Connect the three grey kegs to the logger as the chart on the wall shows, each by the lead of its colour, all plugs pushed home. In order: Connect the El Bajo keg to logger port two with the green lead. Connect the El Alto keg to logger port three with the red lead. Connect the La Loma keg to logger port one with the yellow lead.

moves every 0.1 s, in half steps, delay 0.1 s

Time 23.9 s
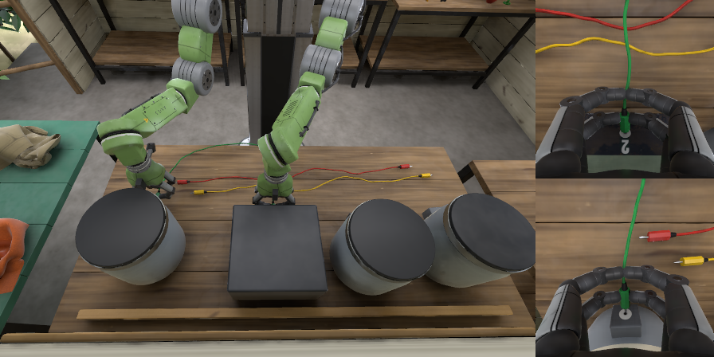C557 R427667342500600498600500503000t518493631i518505631m482512629r482488629e452615413 L516662334496600497600504498000t518507630i518495631m482488629r482512629e543599404

L502498505m500525482
Lr500475482
hold
hold
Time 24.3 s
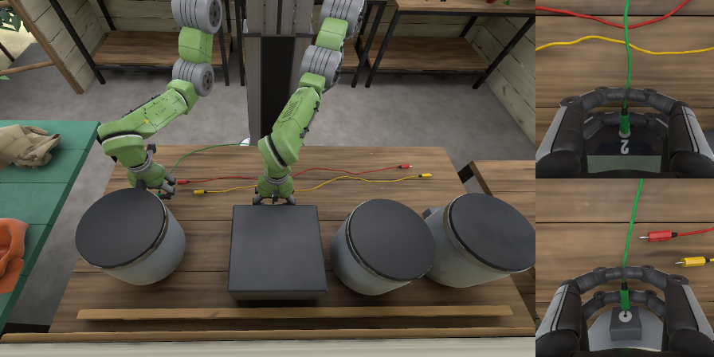C557 R428668342500600498600500503000t518493631i518505631m482512629r482488629e452615413 L517662334496600498600504498000t518507630i518495631m482488629r482512629e543599405

hold
hold
R502496505 L502496501498500499500
R501496515
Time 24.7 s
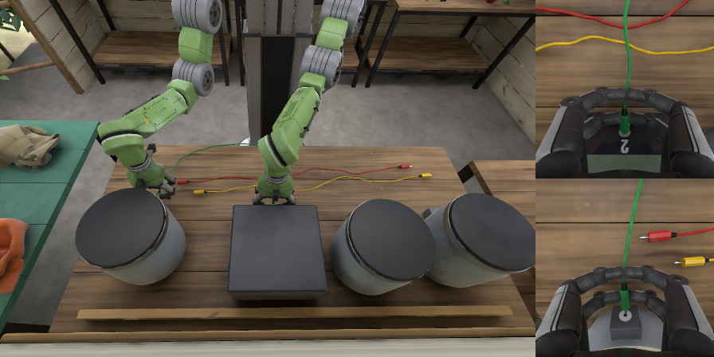C557 R428667342500600498600500503000t518493631i518505631m482512629r482488629e452615413 L517662334496600498600503498000t518507630i518495631m482488629r482512629e543599405

R500498523
R501498526
R502498518
hold
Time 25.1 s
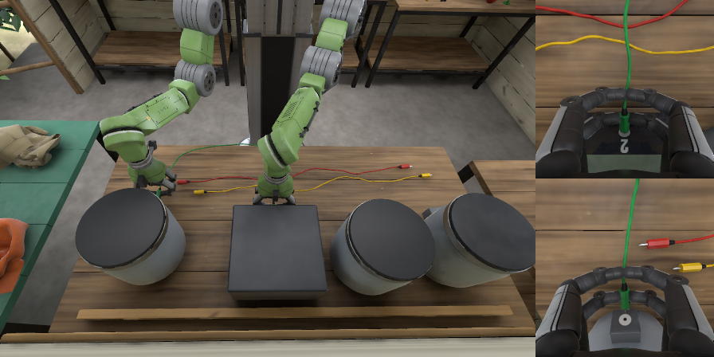C557 R428667346500600498600500503000t518493631i518505631m482512629r482488629e453618416 L517662334497600497600503498000t518507630i518495631m482488629r482512629e543600405

hold
hold
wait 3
R502496505
hold
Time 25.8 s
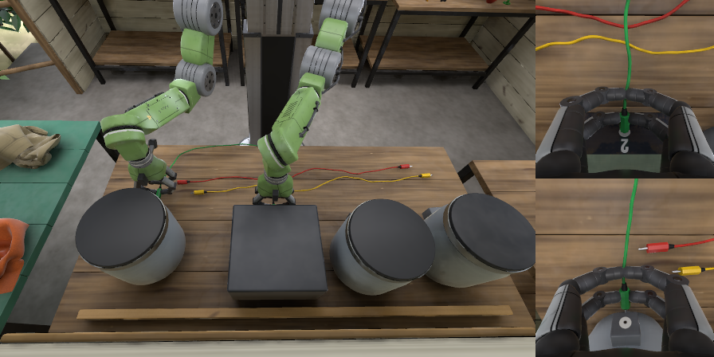C557 R427667346500600498600500503000t518493631i518505631m482512629r482488629e453618417 L517662334497600497600503498000t518507630i518495631m482488630r482512629e543600405

hold
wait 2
R501494496
R501492492
R501492492500498500500
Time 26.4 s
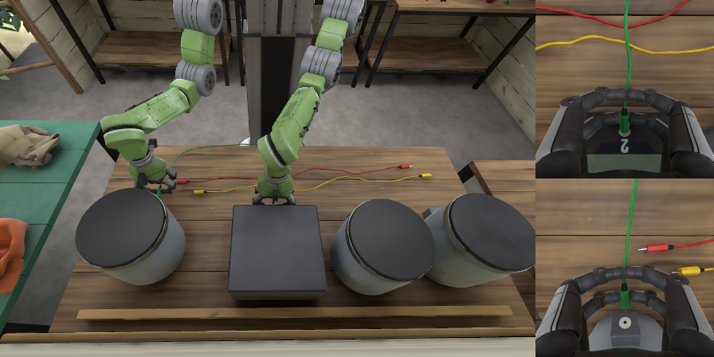C557 R427667346500600498600500503000t518493631i518505631m482512629r482488629e453618417 L517662334497600497600503498000t518507630i518495631m482488630r482512629e543600405

R501492492
R500494489
R502496490
R502496490
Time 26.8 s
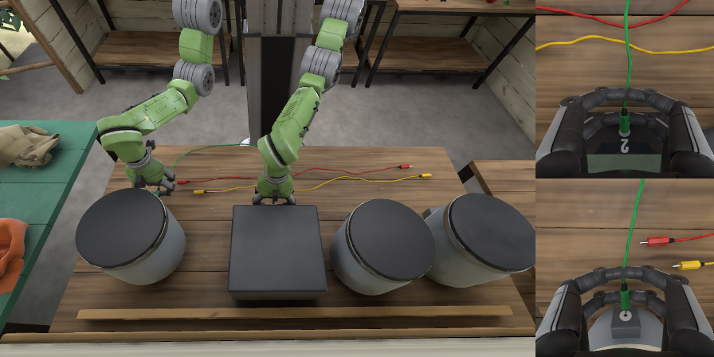C557 R427666344500600498600500504000t518493631i518505631m482512629r482488629e452616414 L517662334497600497600503498000t518507630i518495631m482488630r482512629e543600405

R502494490
R503494491 L503498499
R503494491 L501500496
R503492491 L503500492
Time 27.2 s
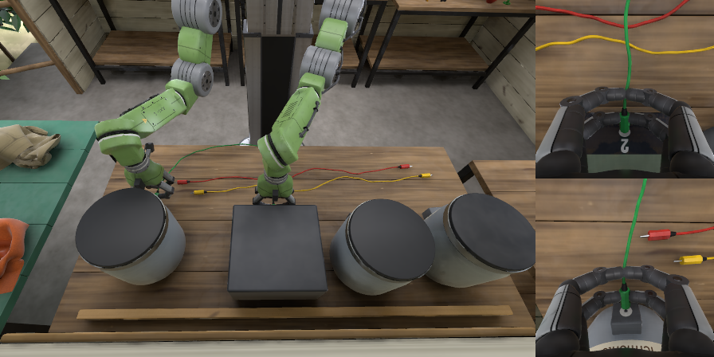C557 R427666341500600498600500504000t518493631i518505631m482512629r482488629e452614412 L517662334497600497600503498000t518507630i518495631m482488629r482512629e543599405

R505492487 L503498491
R503494486 L504498489
R504494484 L503498486
R502494482 L504498482
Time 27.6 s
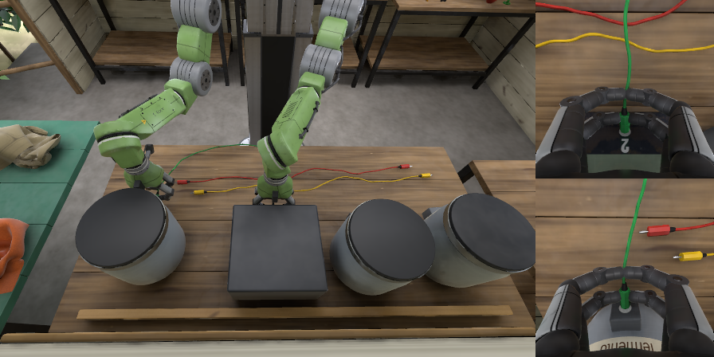C557 R427666340500600499600500504000t518493631i518505631m482512630r482488630e452613411 L517663333497600497600503498000t518507630i518495631m482488629r482512629e543598404

R502494482 L502496482
R502494484 L503498486
R502494488 Lr500475483
hold
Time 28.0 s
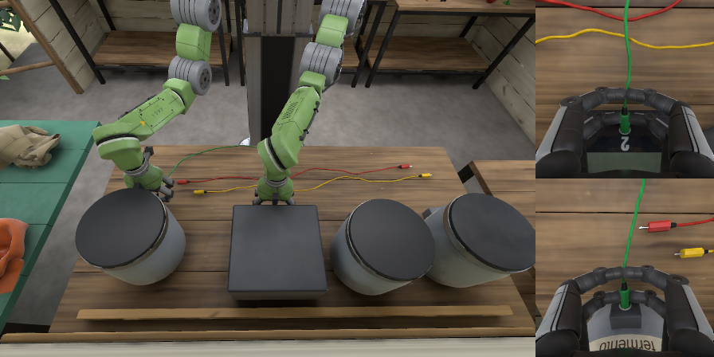C557 R428666339500600499600500504000t518493631i518505631m482512630r482488630e451612409 L517663332497600497600503498000t518507630i518495631m482488629r482512629e543596402

hold
R502492494 L502496494
R502492501 L501496503
R501492503 L501496503
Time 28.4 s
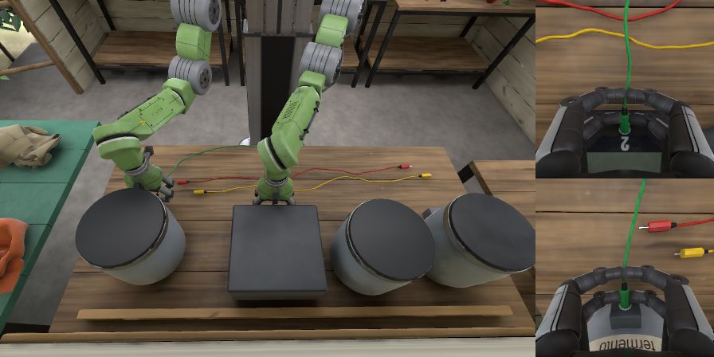C557 R428666339500600498600500504000t518493631i518505631m482511630r482488630e451612409 L517663332497600497600503498000t518507630i518495631m482488629r482512629e543597402

hold
hold
R501494503 L502496505
R502494505 L503496510
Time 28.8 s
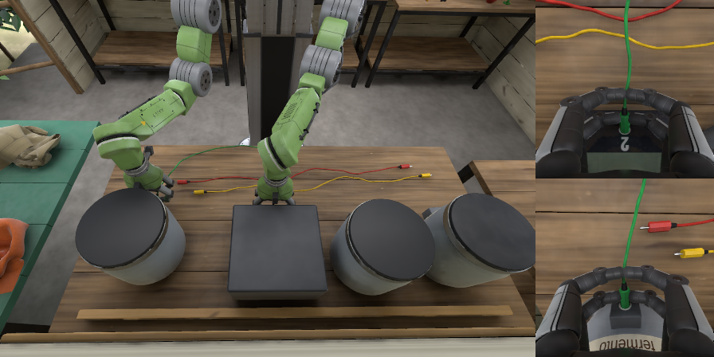C557 R428666339500600498600500504000t518493631i518505631m482512630r482488630e452613410 L517663332497600497600503498000t518507630i518495631m482488629r482512629e543598403

hold
hold
R502494507
Rt500516487i500475480m500477484r500524483 Lt500484488i500525480m500523484r500477485
Rt500505493i500489490m500488492r500513492 Lt500495494i500511490m500512492r500488492
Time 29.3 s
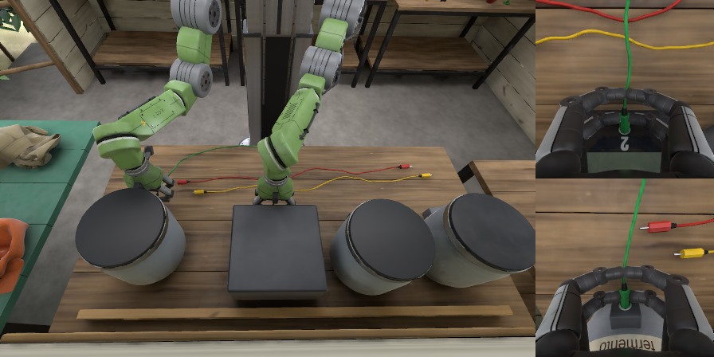C557 R428666339500600498600500504000t518493631i518505631m482512630r482488630e452613411 L517663332497600497600503498000t518507630i518495631m482488630r482512629e543599404

Rt500490500i500509498m500504499r500497499 L503496510t500510500i500491498m500496499r500504499
R502494507t500484500i500518500m500511501r500489501 Lt500516501i500482500m500489501r500511501
Rt500483502i500520501m500513501r500488501 Lt500517502i500480501m500488501r500512502
Rt500491500i500513502m500509501r500491501 Lt500509500i500488501
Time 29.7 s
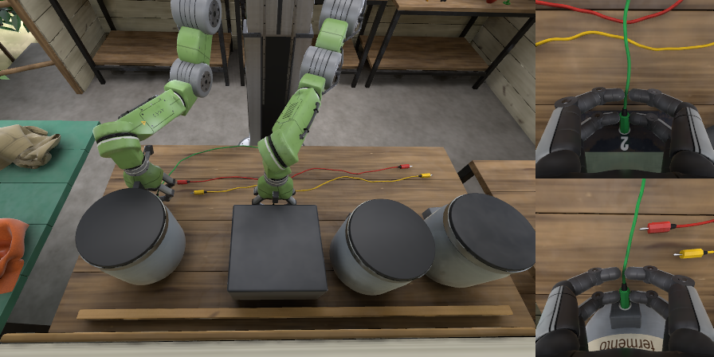C557 R428665339500600498600500504011t518484631i518512629m482515629r482484630e452613411 L517662333497600497600503498011t518515630i518488629m482484629r482516629e543599405

R501494503t500498500i500504500m500504500r500497500 L507486511t500502500i500496500m500497500r500503500
R501486503m500501500 L513460528t500499500
R502476507t500501500m500499500 L535446549r500499500
R501470515 L566456564
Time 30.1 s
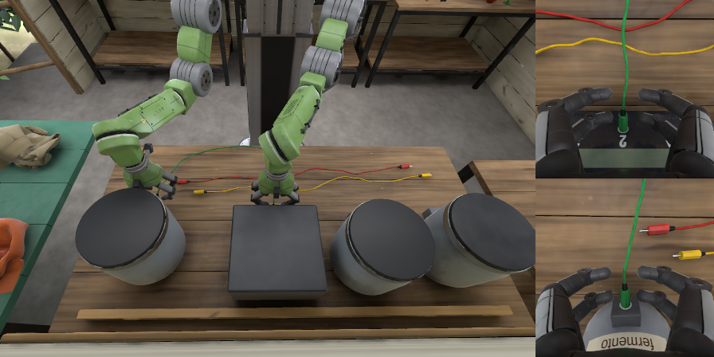C557 R427664340500600498600500504032t518476631i518524630m482524630r482476631e452613411 L518659335497600497600503498031t518524631i518476630m482476630r482524630e544601407

R501466526 L594474570502492501500
R505468534 L608488565502474501500
R510474538500498500500 L616496555503456499500
R512480538 L615500546503444499500
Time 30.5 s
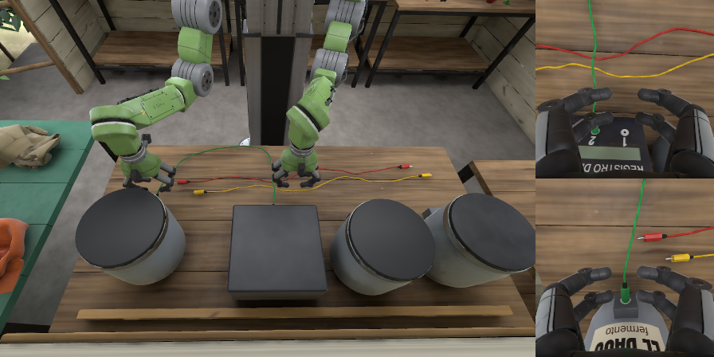C557 R427658344500600497600500504031t518476631i518523630m482523630r482476631e452615414 L535652348496600495600504505031t518523631i518476630m482476630r482523631e555610421

R514486537 L605502538503442499500
R519494530502498501500 L591504531503448499500
R522500523 L578506526503456499500
R524502522 L575506527503456499500
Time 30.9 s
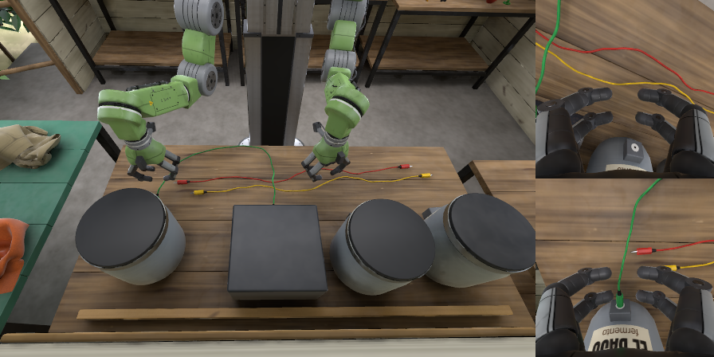C557 R430655351499600497600501505031t518476631i518523630m482523630r482476631e454619419 L556652357498600494590505543031t518523631i518476630m482476630r482523631e564615430

R530502524500498500500 L587506529503448499500
R538508524 L601506532503440499500
R541512523500498500500 L605506534501436498500
R537518520500498500500 L604508536501436498500
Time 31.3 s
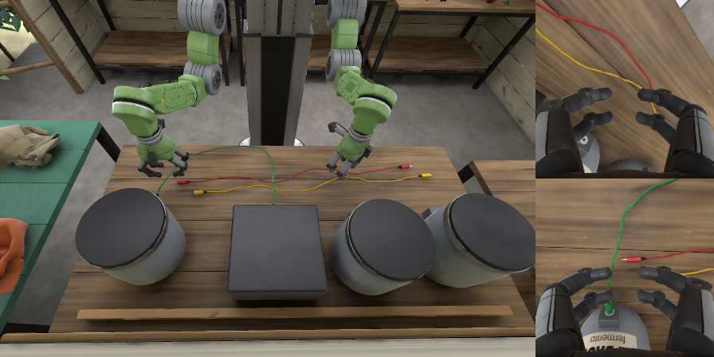C557 R436656355499600497600501506031t518476631i518523630m482523630r482476631e457622423 L573653364500600495569504573031t518523631i518476630m482476630r482523631e569617436

R532524516 L607508533501436498500
R528528512500498500500 L611512534501436498500
R523530508 L616514533501438498500
R517528506 L619518535501444498500
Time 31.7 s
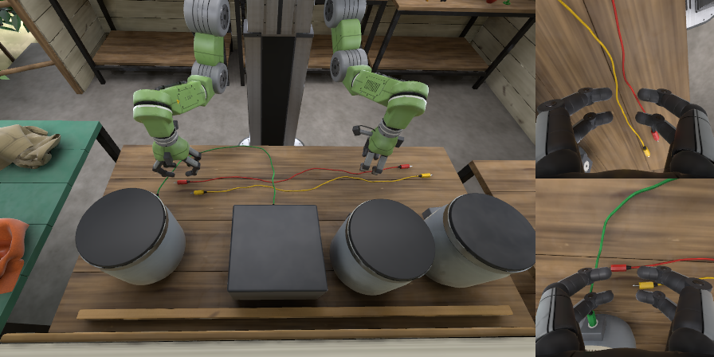C557 R443661359499600497600501508031t518476631i518523630m482523630r482476631e461625428 L594655372502600496528504596031t518523631i518476630m482476630r482523631e575620440

R511526506 L618524532501454498500
R507524505 L607530528500466500500
R503518503 L579536522501482498500
R499512502 L550534516
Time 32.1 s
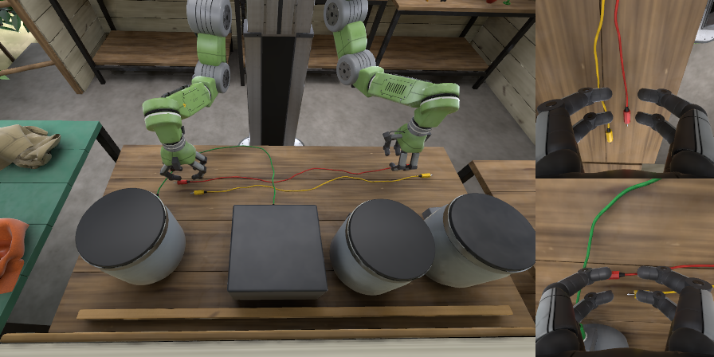C557 R446667359499600497600501508031t518476631i518523630m482523630r482476631e462626431 L617661378503600497494503600031t518523631i518476630m482476630r482523631e582621440

L523520508
R499502502
hold
hold
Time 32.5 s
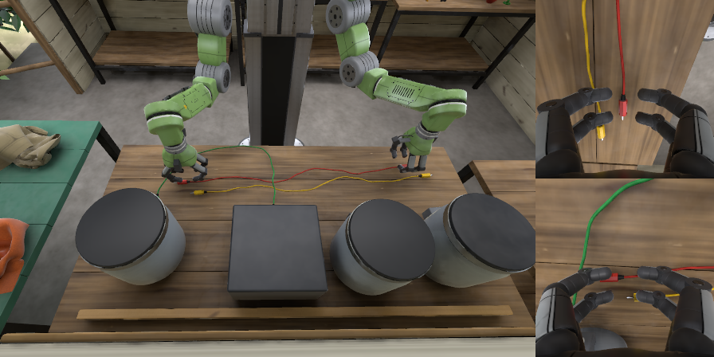C557 R446669359499600497600501508031t518476631i518523630m482523630r482476631e462626431 L624665380504600497491503600031t518523631i518476630m482476630r482523631e584622440

hold
hold
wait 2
R497500501 L497498503
hold
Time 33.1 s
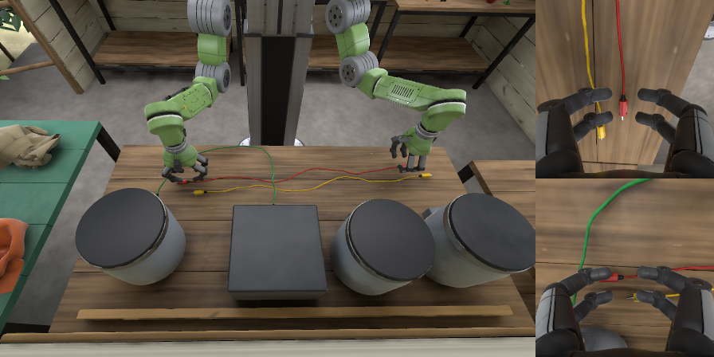C557 R446669359499600497600501508031t518476631i518523630m482523630r482476631e462626431 L624665380504600497492503600031t518523631i518476630m482476630r482523631e584622440

hold
hold
R501508496500498500500
R501520492
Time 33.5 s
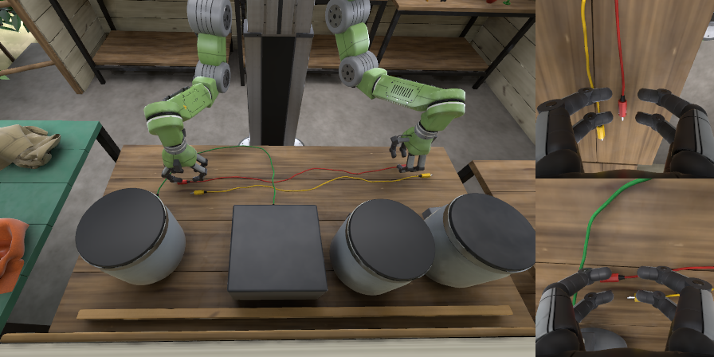C557 R446669359499600497600501508031t518476631i518523630m482523630r482476631e462626431 L623665380504600497492503600031t518523631i518476630m482476630r482523631e584623440

R500528494
R499530497
R500526500
R499516502
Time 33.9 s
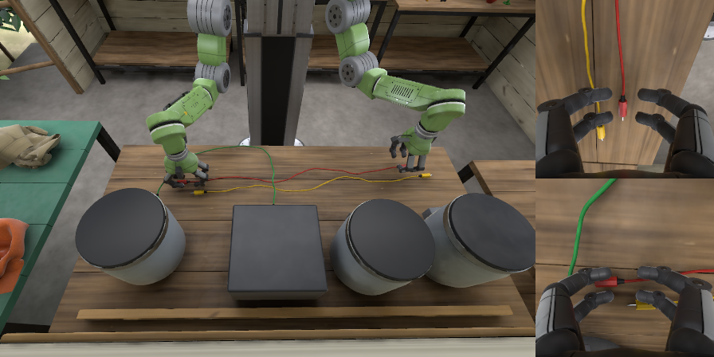C557 R446675357499600497600501509031t518476631i518523630m482523630r482476631e462626431 L623665380504600497492503600031t518523631i518476630m482476630r482523631e584623440

R501508509
R501500515
R500500523
R498500529
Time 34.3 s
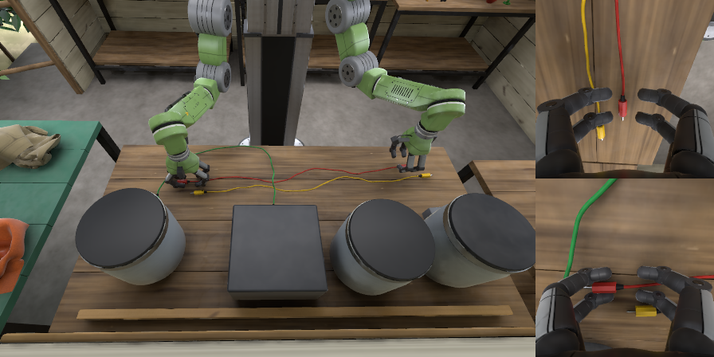C557 R446677359499600497600501509031t518477631i518523630m482523630r482476630e463627432 L623665380504600497492503600031t518523631i518476630m482476630r482523631e584623440

R497500531t501500500
R499500527500502500500
R500490519500512500500
R499478508500526500500m500501500
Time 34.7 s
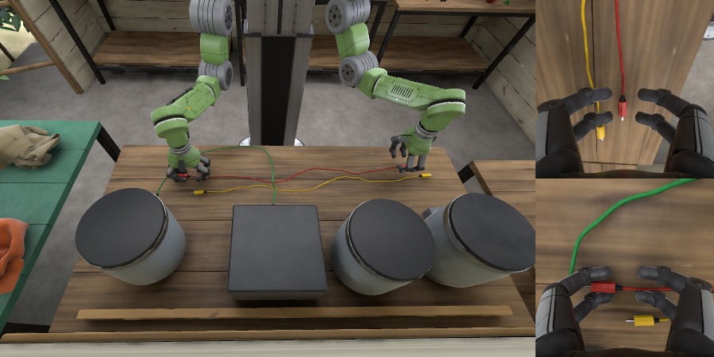C557 R446677365499600497600501508031t519477631i518523630m482523630r482476630e464629437 L623665380504600497492503600031t518523631i518476630m482476630r482523631e584623440

R499476502500542500500
R500484500500556500500t499500500
R500490500501562498500
R500490500500562500500
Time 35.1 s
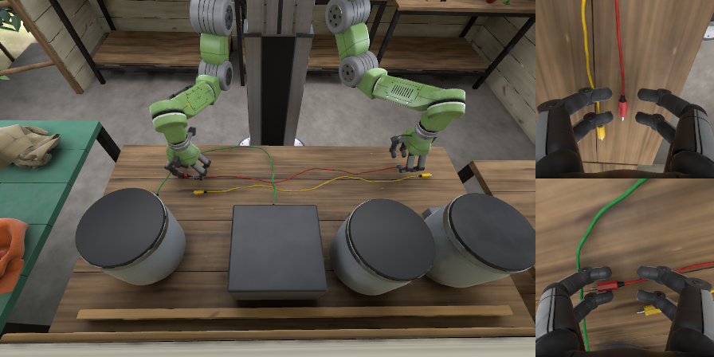C557 R446673365498600497597501475031t519477631i518523630m482524630r482476630e464629437 L623665380504600497492503600031t518523631i518476630m482476630r482523631e584623440

R500490500500562500500
R500492500500562500500
R498492499500562500500
R499490497500562500500
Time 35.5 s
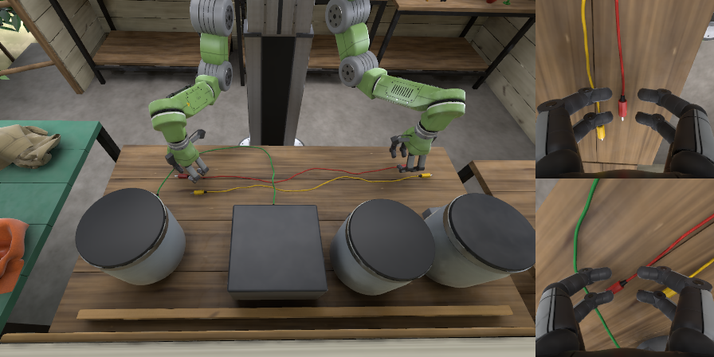C557 R446671364497600498576501435031t518477631i518523630m482524630r482476630e463629437 L623665380504600497492503600031t518523631i518476630m482476630r482523631e584623440

R501490498500562500500
R501492498500562500500
R499492496500560500500
R498492493498558499500
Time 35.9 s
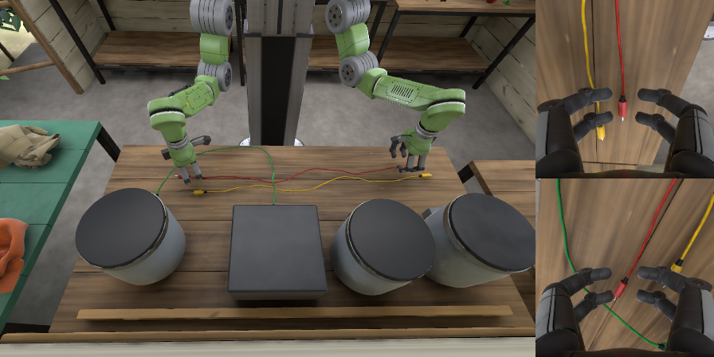C557 R446670362496600500539502408031t518477631i518523630m482524630r482476630e463628435 L623665380504600497492503600031t518523631i518476630m482476630r482523631e584623440

R498498493498548499500
R498502495500534500500
R499500496500518500500
hold
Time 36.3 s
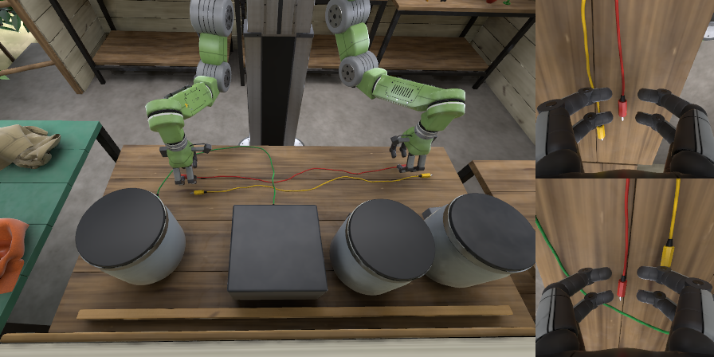C557 R445669360496600501510501400031t518477631i518523630m482524630r482476630e463628434 L623665380504600497492503600031t518523631i518476630m482476630r482523631e584623440

hold
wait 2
R498510506500508500500m500499500r500501500 L501512498i500501500r500499500
R495520507500516500500t500503498i500495498m500495498r500505498 L499522496t500497498i500505498m500505498r500494497
R495526507498518499500t500502500i500498500m500498500r500502500 L498528499499498502500t500498500i500502500m500502500r500498500
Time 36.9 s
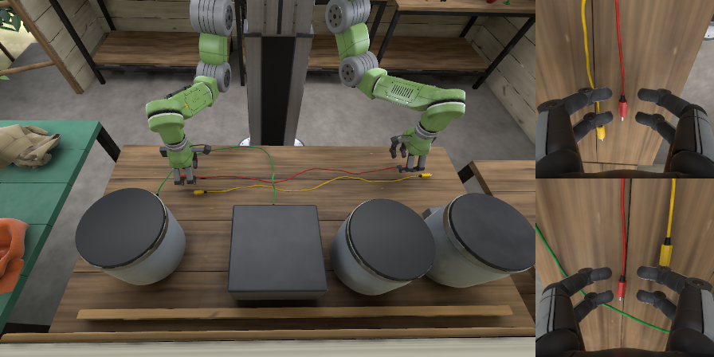C557 R445670360496600501507501400031t518477631i518523630m482524630r482477630e463628434 L624666380504600497492503600031t518523631i518477630m482476630r482523631e584623440

R499526504498514499500t500502499i500497499m500497499r500503499 L499528502t500498499i500503499m500503499r500497499
R499520504t500505498i500492497m500492497r500508497 L499524502t500495498i500508497m500508497r500492497
R499514504500502500500t501500500i500499500m500499500r500501500 L499516502t500501500i500501500m500501500r500499500
R499506502t500502500i500496499m500496499r500504499 L499506502t500501502i500498502m500498502r500503502
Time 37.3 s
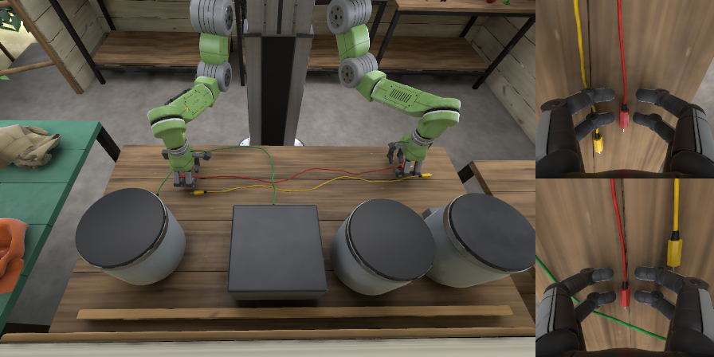C557 R445676361497600501497501400022t518480629i518519629m482519629r482481629e463628435 L623672379503600498491503600022t518520629i518481629m482481629r482518629e584624440

Rt500498502i500504503m500504503r500496503 Lt500502502
Ri500504502m500504502r500496502
hold
Rt500504500i500498500m500497500r500503500 Lt500496500i500503500m500503500r500497500
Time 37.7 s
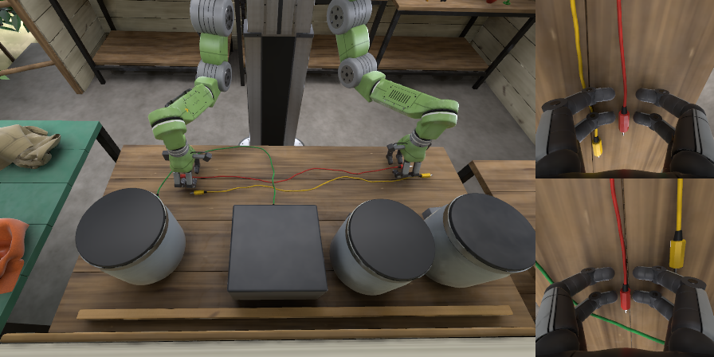C557 R445676361497600501497501400023t518480630i518519630m482519630r482481630e463628435 L623673379503600497491503600025t518521631i518480631m482480631r482520631e584624441

Rt500506500i500495500m500495500r500505500 Lt500494500i500505500m500505500r500495500
Rt500506500 Li500505500m500505500r500495500
Ri500496500m500495500r500505500 Lt500496500i500505500m500505500r500495500
Rt500502500i500496500m500495500r500505500 Li500505500m500505500r500495500
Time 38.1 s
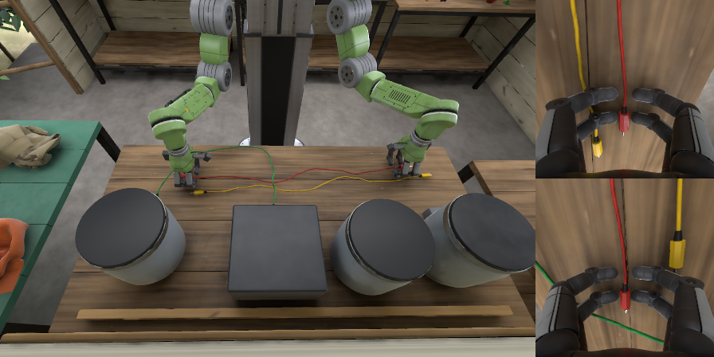C557 R445676361497600501497501400015t518485631i518516630m482516630r482484630e463628436 L623673379503600497491503600016t518516631i518484631m482484631r482516631e584624441

Rt500502500i500496500m500495500r500505500 Lt500497500i500505500m500505500r500495500
Rt500503500i500496500m500501500r500499500 Lt500497500i500505500m500500499r500500499
Rt500503500i500496500r500499499 Lt500496500i500505500m500499499r500500499
Rt500504500i500496500m500501499 L499500502t500496500i500505500
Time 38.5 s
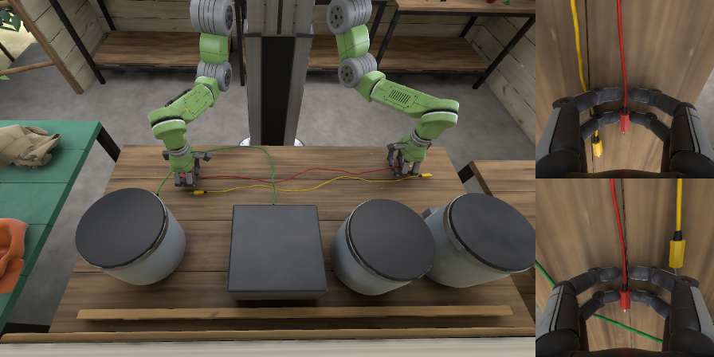C557 R445676361497600501497501400008t518488631i518512630m482514631r482486631e463628435 L623673379503600497491503600007t518512631i518489631m482486631r482514632e584624441

Rt500504500i500496501 Lt500496500i500505500
Rt500504500i500495500 Lt500496500i500505500
Rt500504500i500495500 Lt500495499i500506499
Rt500504499i500494499 Lt500495499i500507499
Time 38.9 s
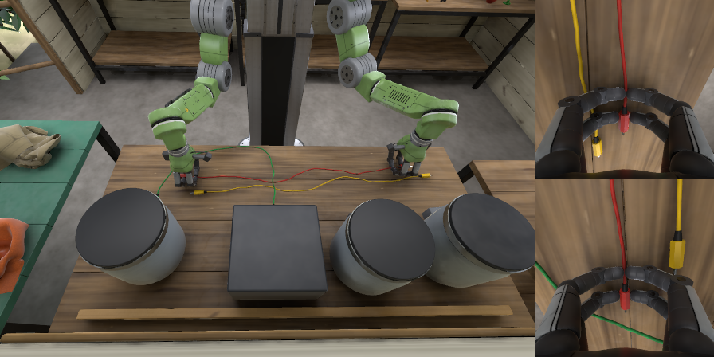C557 R445676361497600501497501400000t518492631i518508631m482515630r482485630e463628436 L623673379503600497491503600000t518509632i518493632m482485631r482514631e584624441

Rt500505499i500499499 Lt500493494i500512492m500510495r500489494
Rt500507494i500489492m500490495r500510495 Lt500486489i500522483m500520488r500479487
Rt500513489i500479484m500480488r500520488 Lt500481484i500528475m500527481r500473481
Rt500518484i500472476m500474481r500526481 Lm500526482r500475482
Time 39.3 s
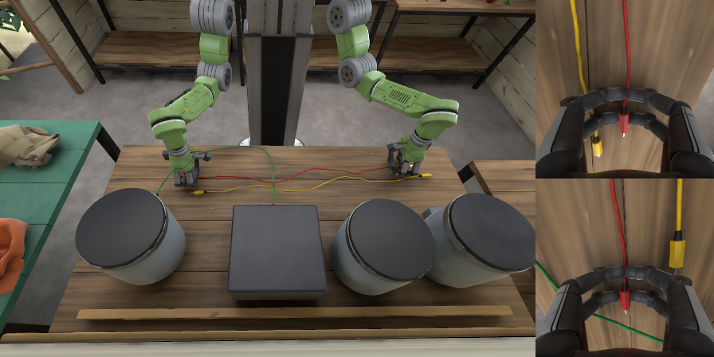C557 R445676361497600501497501400000t518494632i518508632m482514630r482486630e463628435 L623673379503600497491503600000t518508631i518494631m482486630r482512629e584624441

Ri500473478m500476483r500525482
Rr500525483 Lr500476483
hold
hold
R509464499500496500500 L500476500499508497500
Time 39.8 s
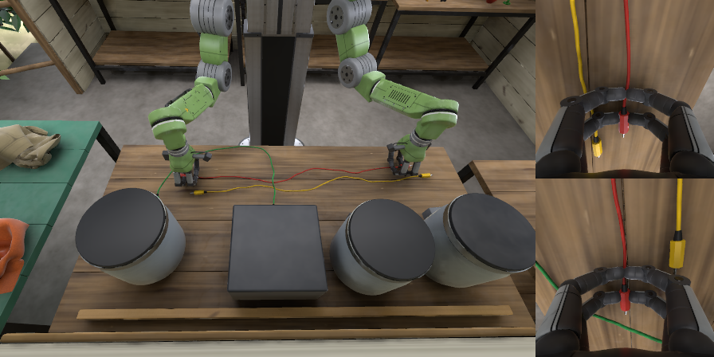C557 R445676361497600501497501400000t518494631i518506630m482512629r482488629e463628436 L623673379503600497491503600000t518508631i518494631m482487629r482511629e584624441

R522432497500488500500 L501452498499520497500
R539426491498468499500 L502446494500536500500
R553442487500452500500 L505456491502548501500
R551462489502452501500 L504470489500546500500
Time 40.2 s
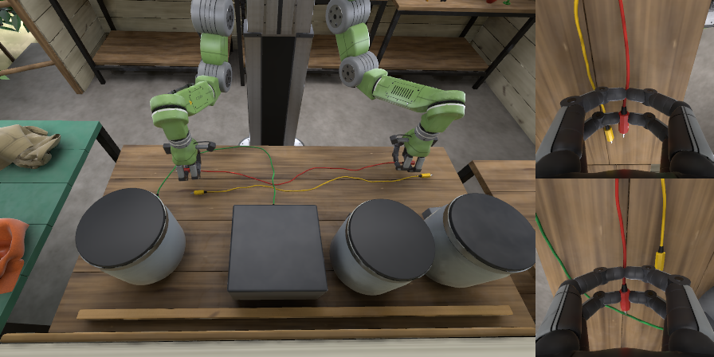C557 R451665360497600500512500401000t518494631i518506630m482512629r482488629e464628433 L624665378503600496509503599000t518508631i518494631m482487629r482511629e584622440

R539476491501460498500 L502480488500536500500
R532484493501466498500 L502486490500530500500
R534486493503464499500 L502484490500534500500
R544486490500454500500 L502484484500544500500e509490482
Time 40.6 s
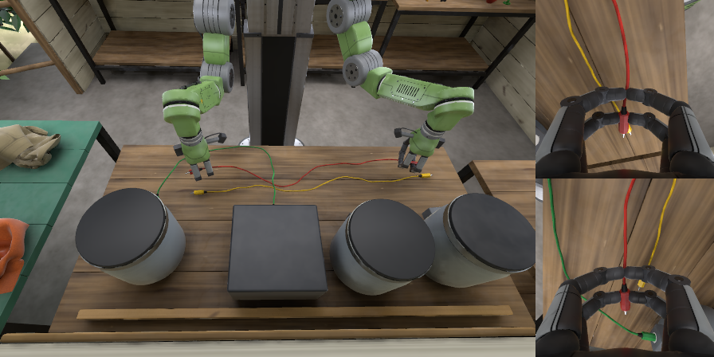C557 R460660357497600500540501408000t518494631i518506630m482512629r482488629e466626430 L626661375502600496536503593000t518508631i518495631m482487629r482511629e585619437

R552492491500444500500 L504486476500552500500
R557494489500440500500 L508490473500556500500
R558496487500438500500e517494483 L508492471500558500500
R558498487501438498500 L506496470498558499500
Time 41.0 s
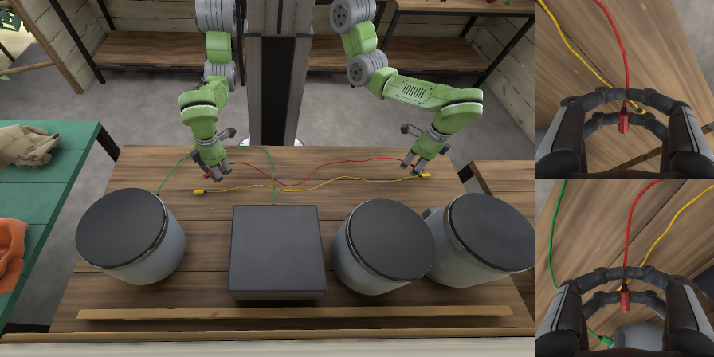C557 R471659355497600499573501432000t518494631i518506630m482512629r482488629e469624428 L628659370500600496568503573000t518508631i518495631m482487629r482511629e587617433

R557502484501438498500 L505498468498556499500
R557504483498440499500e519492482 L505502470498556499500
R561510479498440499500e522492480 L506504470498556499500
R565514474499442497500 L507506469500552500500
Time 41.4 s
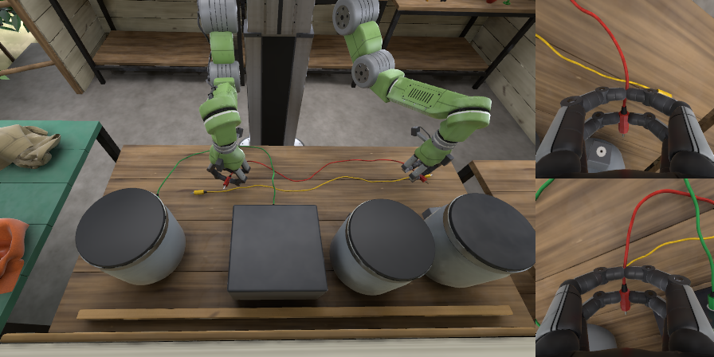C557 R482660352498600498594501465000t518494631i518506630m482512629r482488629e474623425 L630659362499600495590503544000t518508631i518495631m482487629r482511629e590614427

R565520468501450498500e526484469 L506508466500546500500
R557528461498470499500 L504514465498536499500
R542530460498488499500 L504516465498524499500
R522520463 L503512467
